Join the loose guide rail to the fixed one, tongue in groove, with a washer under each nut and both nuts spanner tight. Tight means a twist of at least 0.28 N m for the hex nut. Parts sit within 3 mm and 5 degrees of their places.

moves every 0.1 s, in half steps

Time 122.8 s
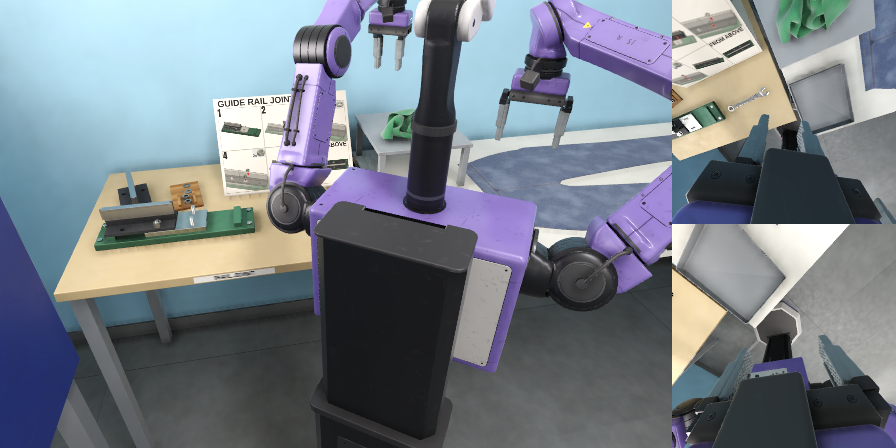C535 R593597458500600500590500457094e638564391 L531584543500600505592503461042e491555472

L377554513513486500500
L379556510512486501500e388486469
L401546508509488500500e354516513
L421534509509490500500e346542540
L435526513509492500500e361558548
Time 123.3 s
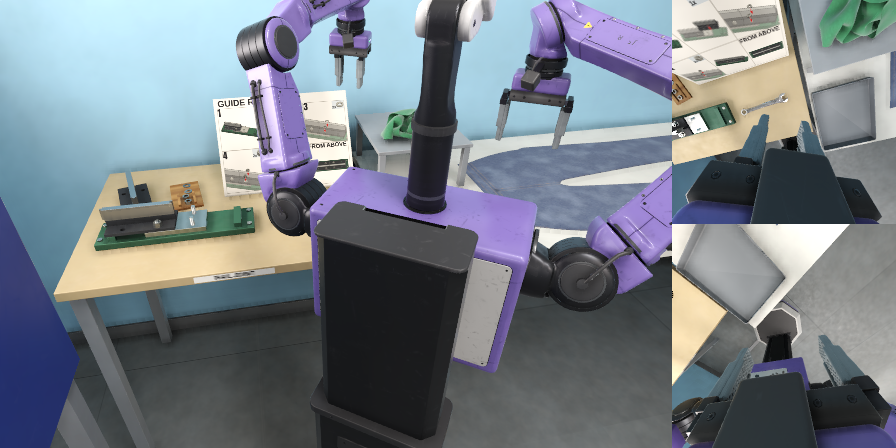C535 R593597458500600500590500457094e638564391 L508595545499599513595505470042e465554468

L423530512510490502500e367576547
L403540509512488501500e355604547
L383548508513486500500e353630541
L370552510513484500500e366646532
L365552513513484500500e389648520
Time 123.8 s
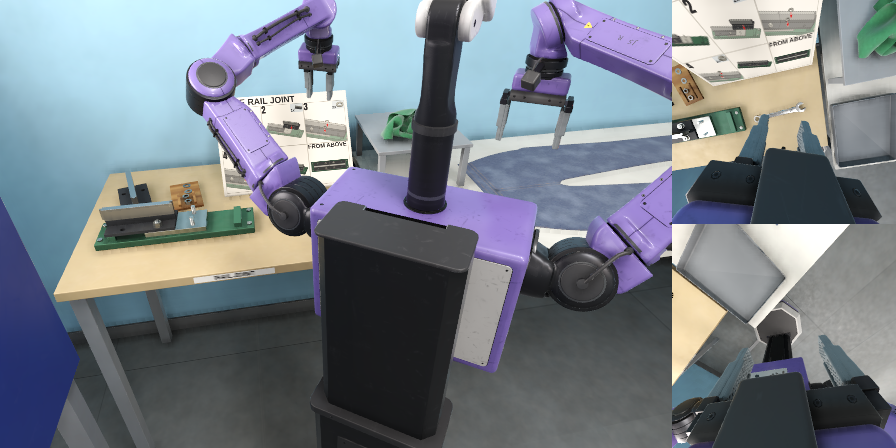C535 R593597458500600500590500457094e638564391 L487604547498597522598507479042e435577477

L366552514514484502500e411648510
L368552513513484503500e429648502
L369554512513484503500e447646498
L368558513512484501500
L366560514513484503500
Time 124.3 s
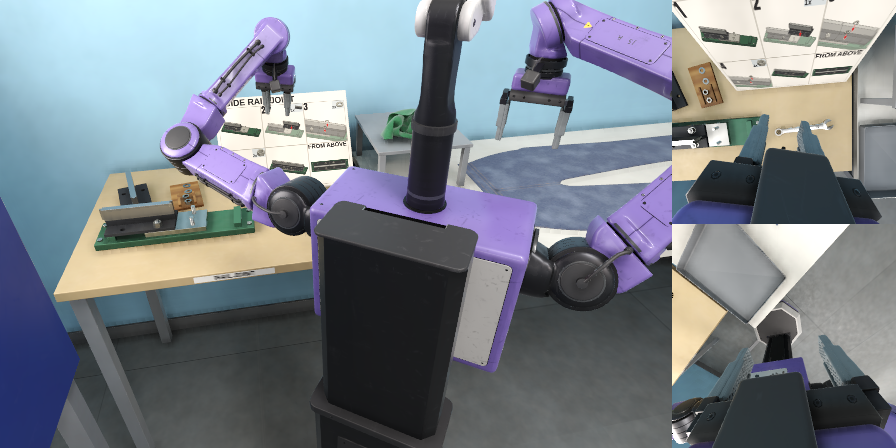C535 R593597458500600500590500457094e638564391 L458615550495595532599508492042e419609477

L367558512513484503500e476606470
L370554510513484503500e480588461
L371552507513484503500e481568454
L370554510513484503500e484558450
L369558512513484503500e488552454
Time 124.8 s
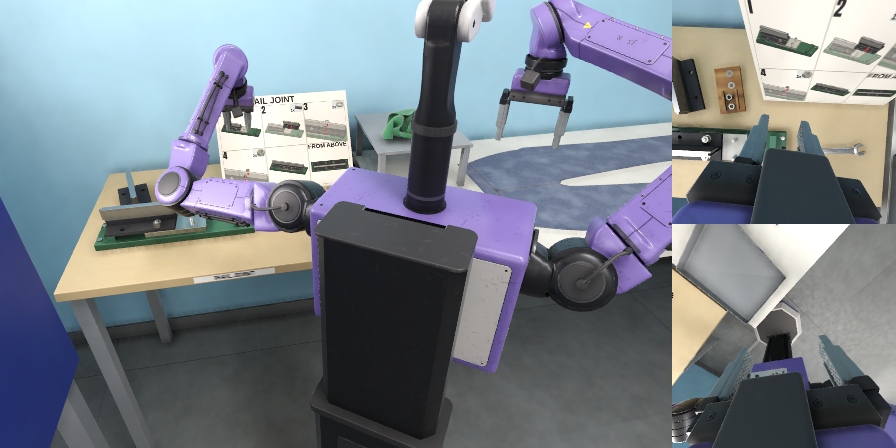C535 R593597458500600500590500457094e638564391 L430627552491591541600508505042e414629469

L370560517513484503500
L372560518513484503500
L375558519514486502500
L372554518514486502500e500532473
L370552517514486502500
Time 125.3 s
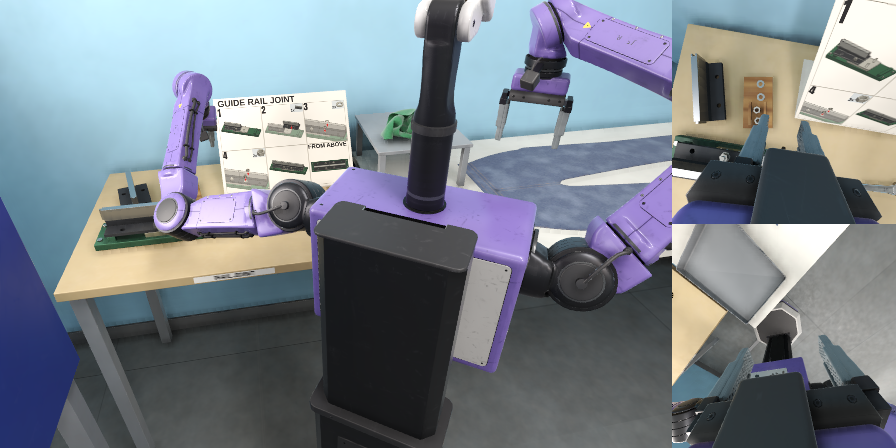C535 R593597458500600500590500457094e638564391 L402639556485586548598507518042e414640461

L365550517514486502500
L366550519514486502500
L366554519514486502500e498500496
L366556519514484502500
L367556516514484502500
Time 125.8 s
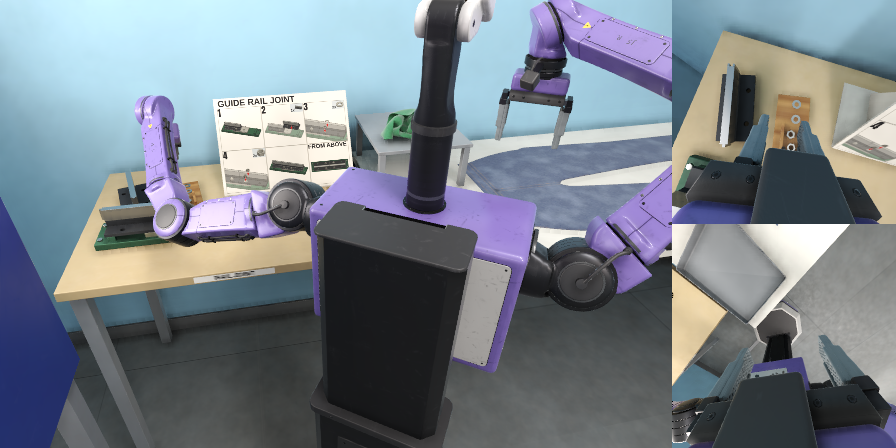C535 R593597458500600500590500457094e638564391 L373651559479581554596505529042e414641459

L368552513514484502500
L373552515514486502500
L376550521517486503500
L396538517513488504500
L435520508509490504500
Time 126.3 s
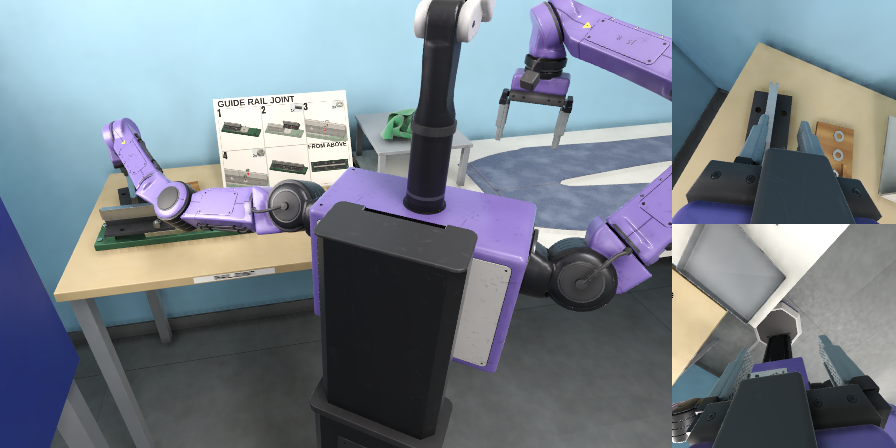C535 R593597458500600500590500457094e638564391 L348662562474576559592501539042e414634467

hold
hold
L499494503
hold
hold
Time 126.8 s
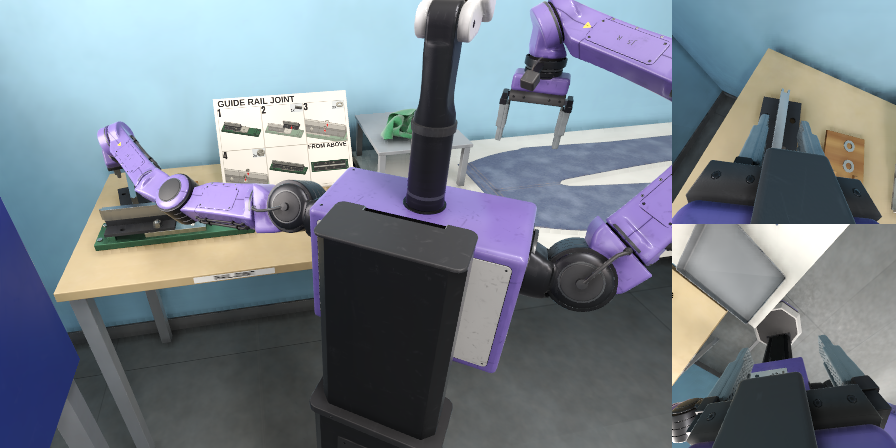C535 R593597458500600500590500457094e637564391 L343664563471574560591501542042e414632468

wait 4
L500498500
hold
hold
L501506493
L500512487
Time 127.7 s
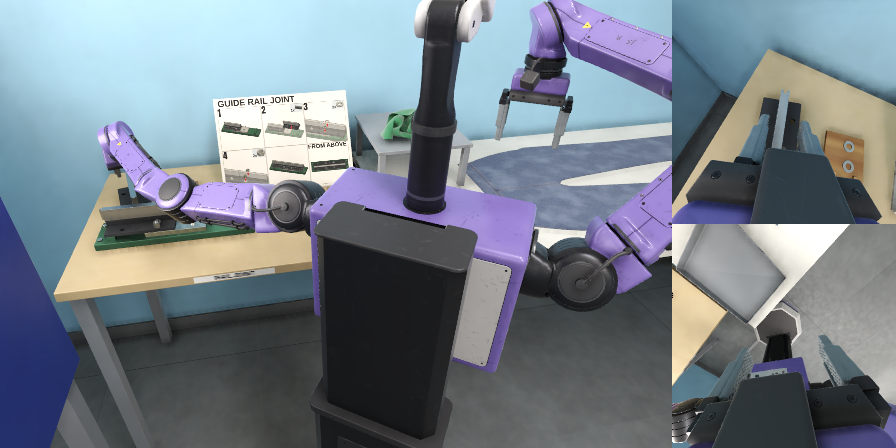C535 R593597458500600500590500457094e637564391 L343663563471574561591501542042e414632468

L500522487
L501528493
L502532499
L503536501
L503544501
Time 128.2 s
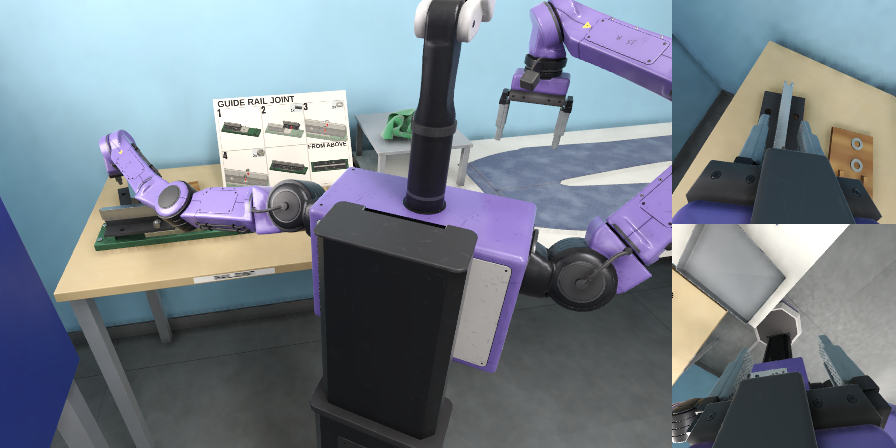C535 R593597458500600500590500457094e637564391 L343669561471574560591502542042e414635466

L503546501e498502496
L502540499e497498495
L500528500
hold
hold
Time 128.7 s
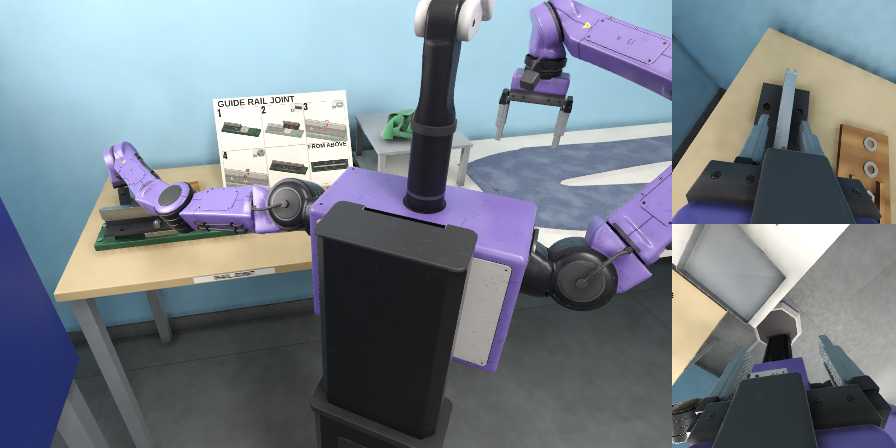C535 R593597458500600500590500457094e638564391 L343677561471574560591501542042e414636465

hold
hold
L500500500500500500460
L500500500500500500460
L502500499500500500460
L502498499500502500480
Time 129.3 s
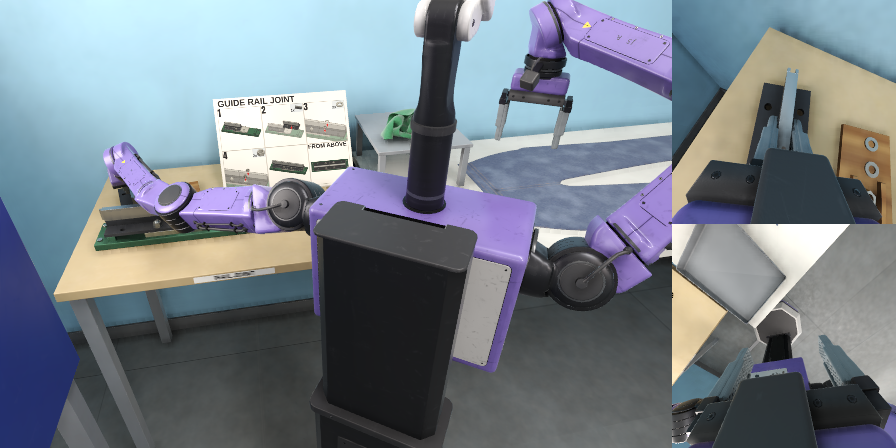C535 R593597458500600500590500457094e638564391 L343677561471574560591501542020e414636465

hold
hold
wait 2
L502490499
L504480498
L504464498
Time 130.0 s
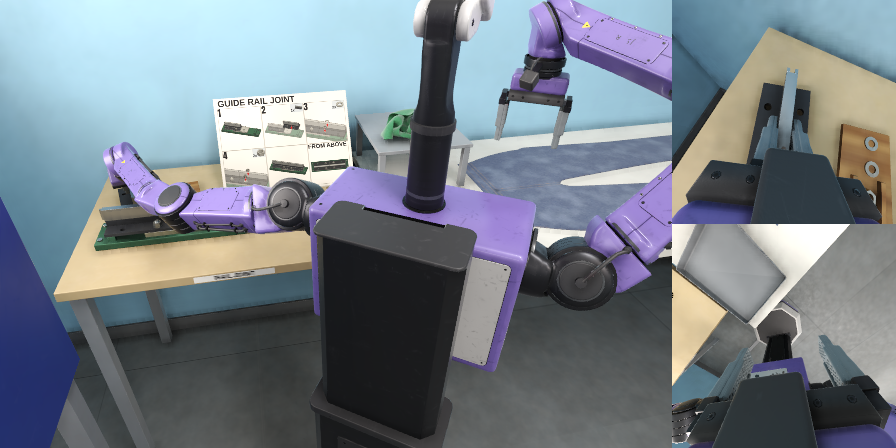C535 R593597458500600500590500457094e638564391 L343677561471574560591502541020e414636465

L504444498
L506422499
L509410500
L512408496
L509422495
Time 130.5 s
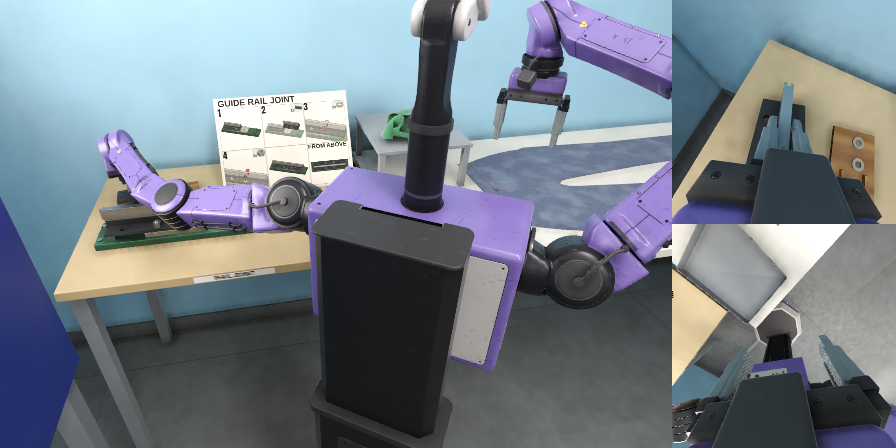C535 R592596458500600500590500457094e638564391 L343667561472575560591502541020e413633465

L508442498
hold
hold
hold
hold
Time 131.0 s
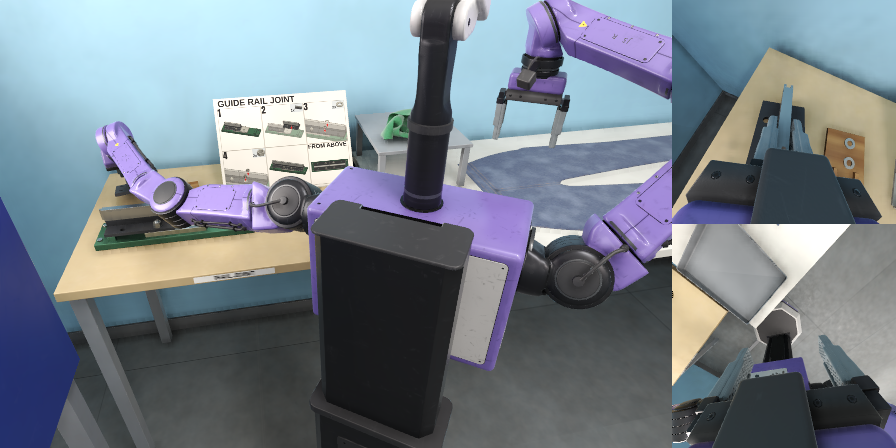C535 R592597459500600500590500457094e638564391 L343663561472574560591501541020e413632465

hold
hold
L508478494
L510476493
L512474492
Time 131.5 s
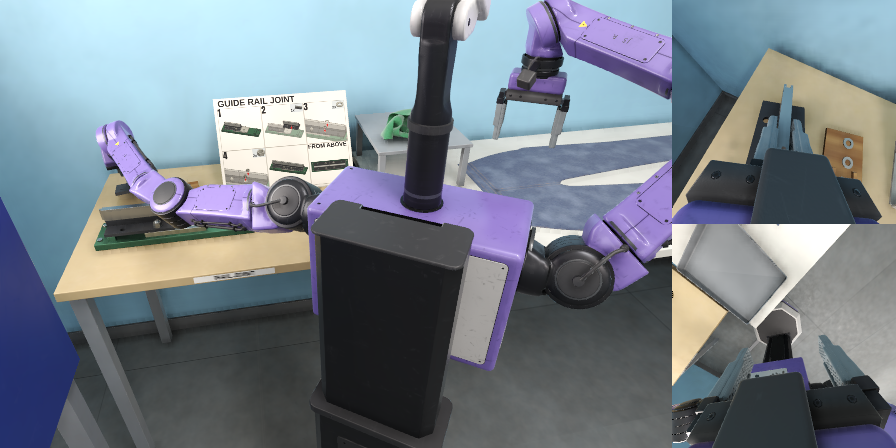C535 R592597459500600500590500457094e638564391 L343662561472574561591501541020e413632464

L509474491
hold
hold
L506482495
hold
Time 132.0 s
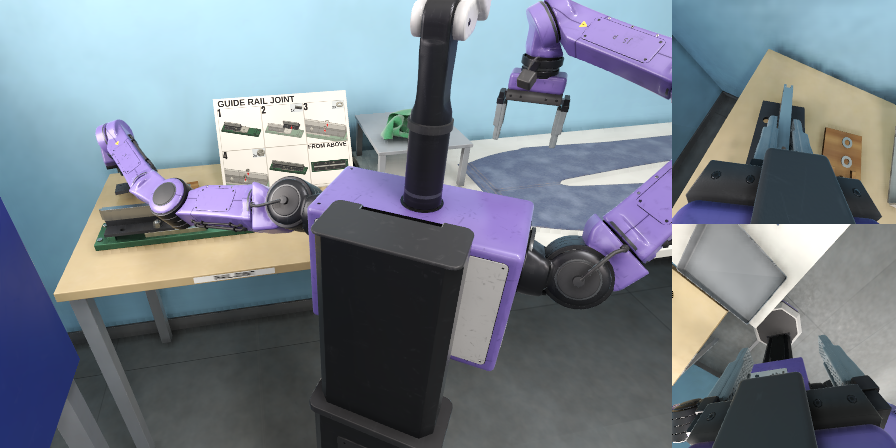C535 R592597459500600500590500457094e638564391 L343661561472574561591501541020e413632464

L509480495
L513468498
L516454505
L523438515500500500500
L531428527
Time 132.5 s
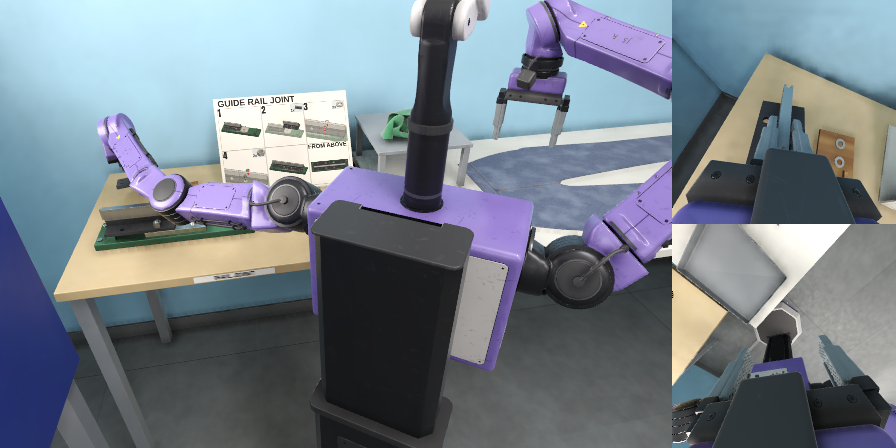C535 R592597459500600500590500457094e638564391 L345657563472575560591501541020e413630465

L537428537
L541432544
L537444542
L534454536
L525466523
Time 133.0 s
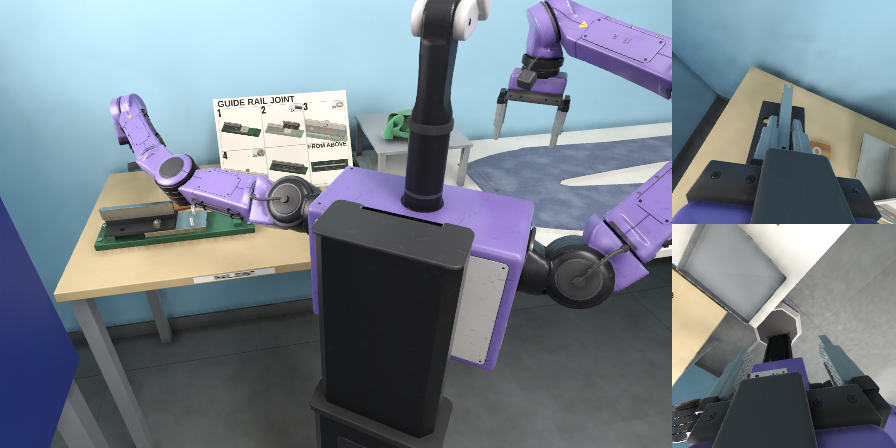C535 R592597459500600500590500457094e638564391 L352648574472574561591501541020e415622472

L517472512
hold
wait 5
L507480492
hold
hold
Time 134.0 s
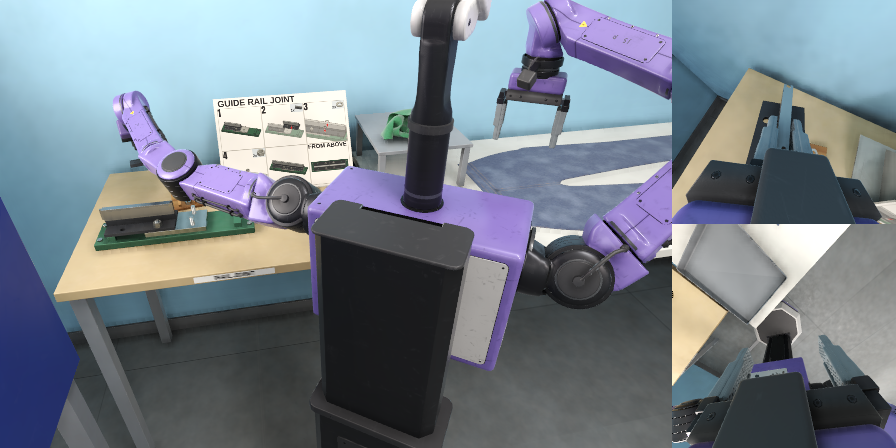C535 R592597459500600500590500457094e638564391 L352648575472575560591501541020e416620474

L517480503
L527478518
L543478536
L552478550
L551480548
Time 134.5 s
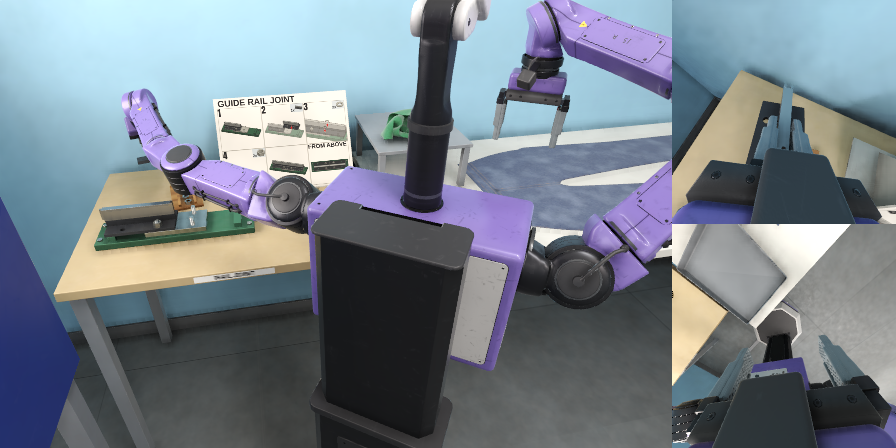C535 R592597459500600500590500457094e638564391 L356647580472574561591501541020e418617478

L542478539
L528480519
hold
hold
hold
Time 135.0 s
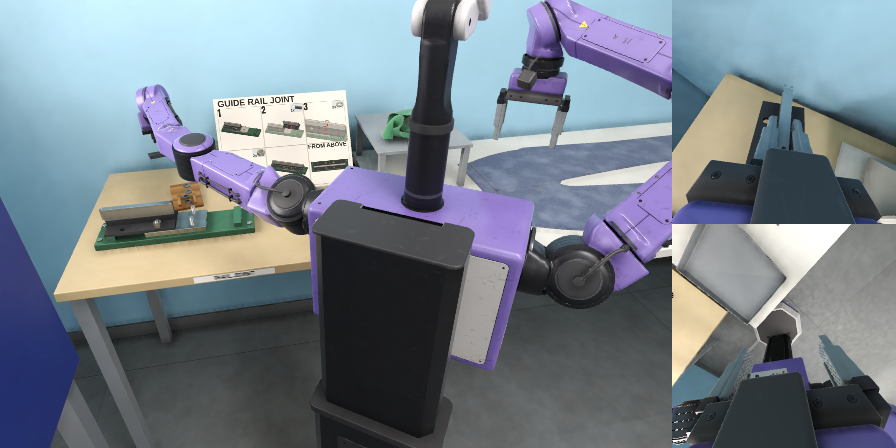C535 R592597459500600500590500457094e638564391 L363647588472574560591501541020e422614483

hold
hold
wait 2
L504480491
hold
hold
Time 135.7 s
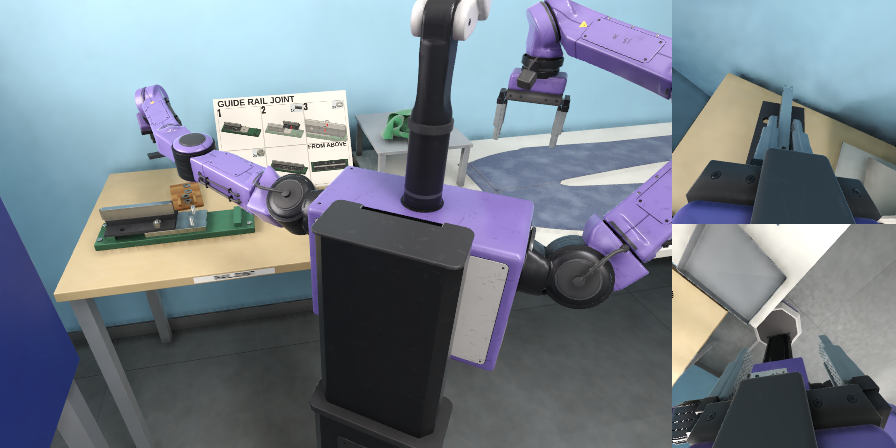C535 R592597459500600500590500457094e638564391 L362647587472575560591501541020e422614483

hold
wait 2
Le502490499
Le502484499
Le504476498
hold
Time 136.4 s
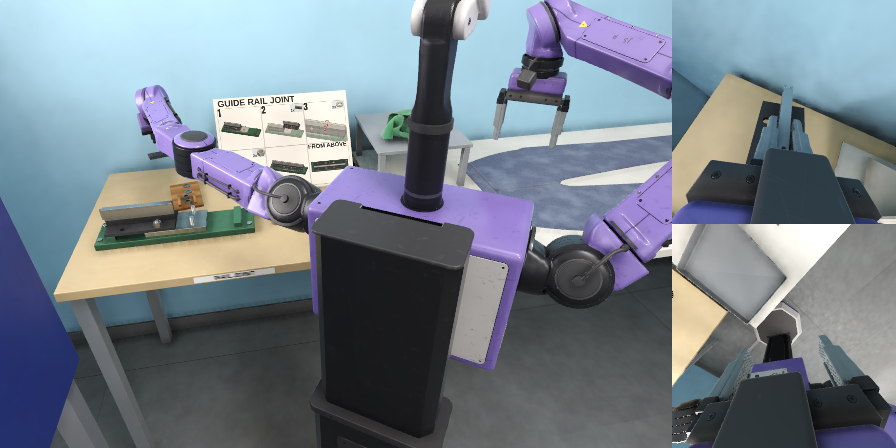C535 R592597459500600500590500457094e638564391 L362648588472574561591501541020e422612483

Le506472499
Le508470503
Le511464504
Le512468505
Le514468506
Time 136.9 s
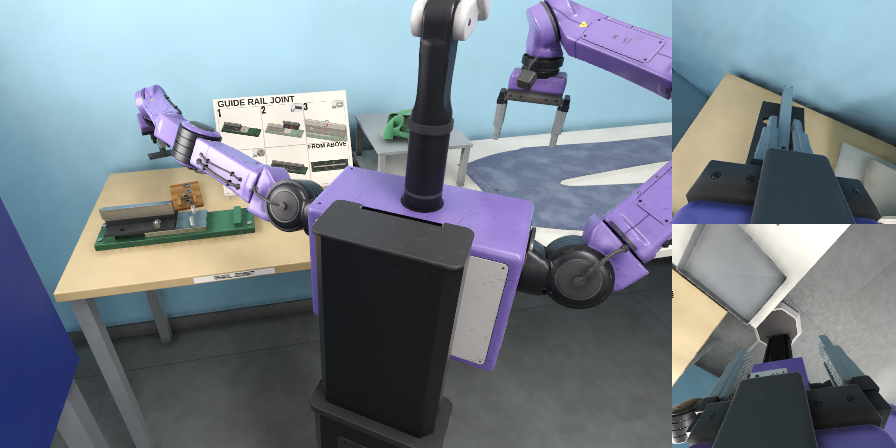C535 R592597459500600500590500457094e638564391 L362648588472574561591501541020e424607483

Le515470508
Le517472512
Le519472511
Le522474513
hold
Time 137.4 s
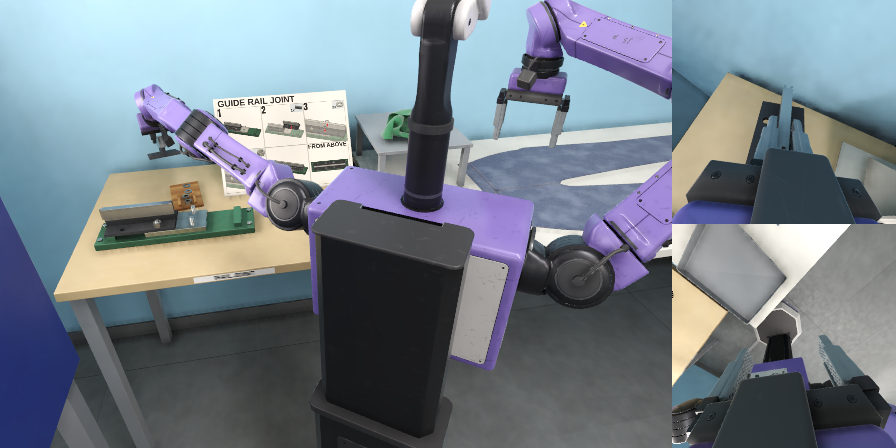C535 R592597459500600500590500457094e638564391 L362648588472574561591501541020e427602485

Le522480516
Le524482517
Le525482519
Le522488516
hold
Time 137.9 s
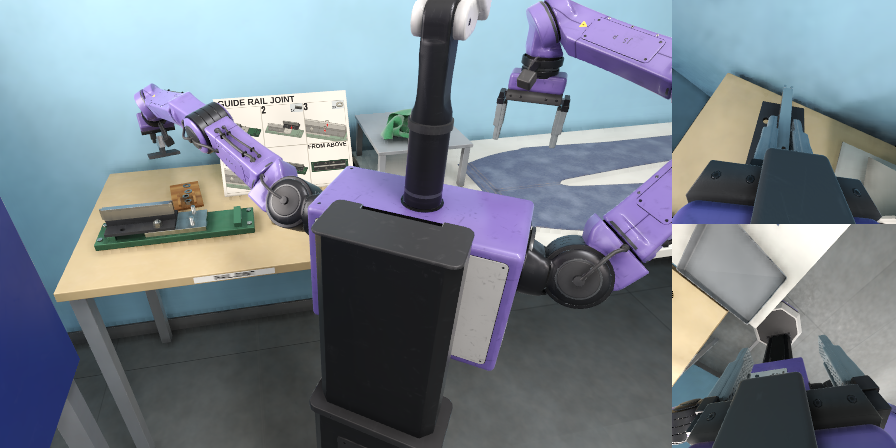C535 R592597459500600500590500457094e638564391 L362647588472574561591501541020e431599489

hold
hold
hold
L512468480500506500500
L523458466500516500500
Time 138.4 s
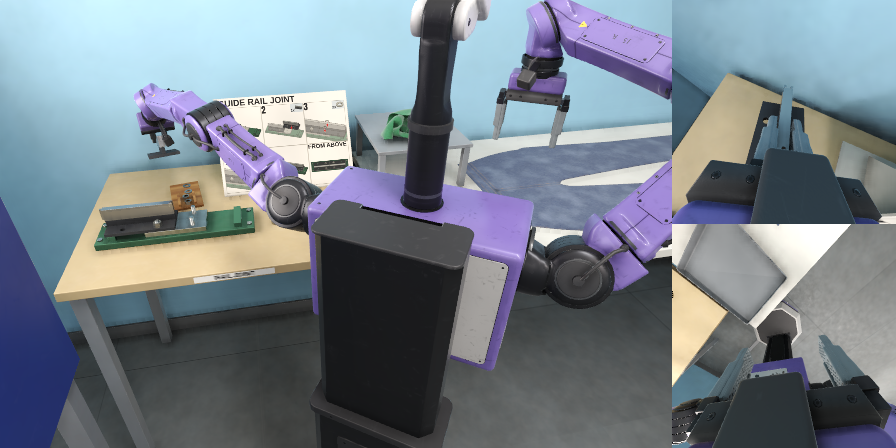C535 R592597459500600499590500457094e638564391 L362647587473575561592501539020e432598489

L542456441500532500500e489414443
L554466416500542500500e490404427
L561476399500550500500e501406428
L562482392500552500500e518416446
L565484393498552501500e536424466
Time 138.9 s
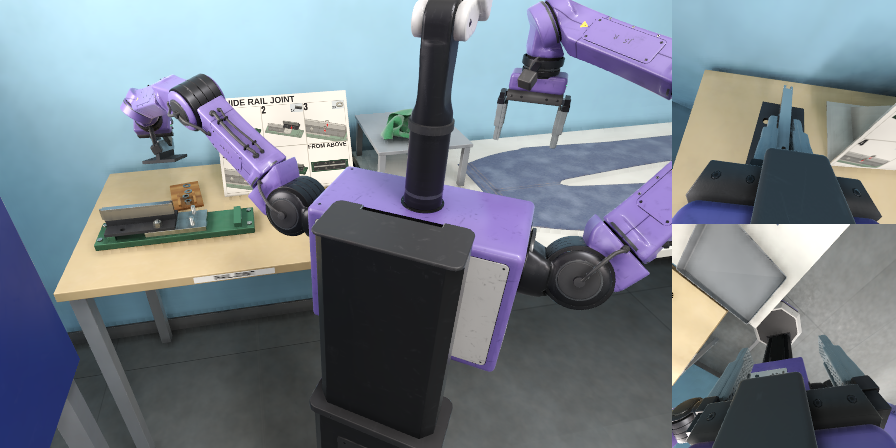C535 R592597458500600500590500457094e638564391 L373644570495574567600500507020e431580475

L568484396499552503500e543434478
L570482399499552503500e542446485
L569482398501552502500e537456488
L568482396500554500500e533464490
L567486394500554500500e529470490
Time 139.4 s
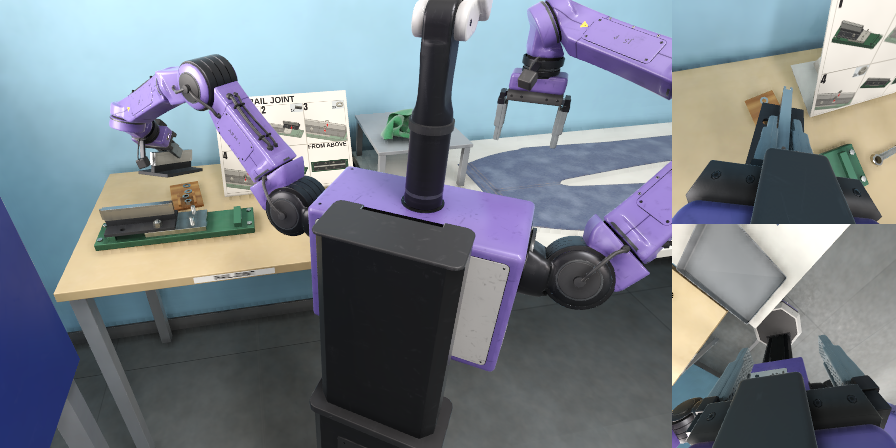C535 R592597458500600500590500457094e637564391 L385644552518574565596501472020e439569471

L567488394498554501500e529474496
L566490392499554503500e533478503
L570490390499554503500e539482514
L571490388501554502500e543486523
L572490390498554501500e546492533
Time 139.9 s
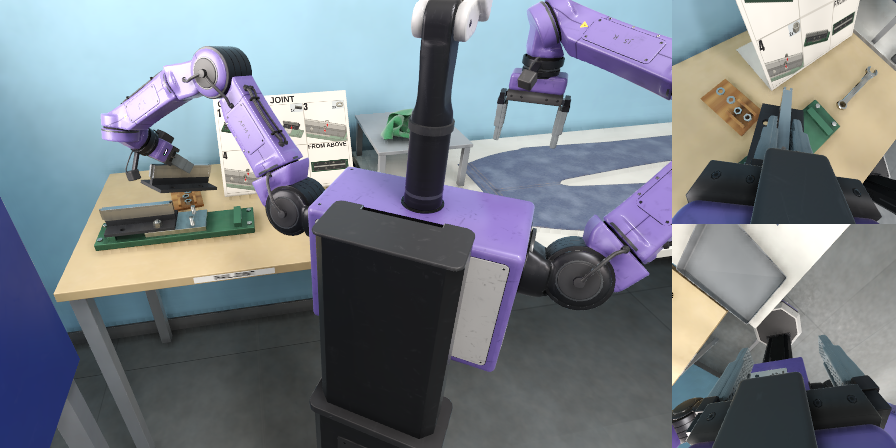C535 R592597458500600500590500457094e637564391 L400644528544574551575501434020e446564472

L570490390498554501500e548498541
L566490392498556501500e546504546
L562490392498556501500e541506540
L558488390498554501500
L555488387498554501500
